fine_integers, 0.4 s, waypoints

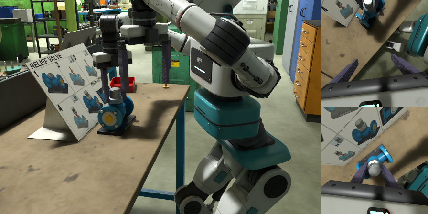R 454 -43 113, 0 0 -100, -96 -28 0, 54. L 380 169 218, 0 0 -100, -93 -36 0, 128. Base. Camera 549 1021 463, -22 -91 -35, -97 25 -2
45420,-4332,11278,25125,-18816,-34,5370,38031,16919,21822,25887,-17791,25,12800,0,0,0

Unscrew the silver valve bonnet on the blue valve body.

45323,-4347,11272,30723,-6409,-20,4366,38003,16907,21844,25889,-17793,27,12800,-7,-3,0
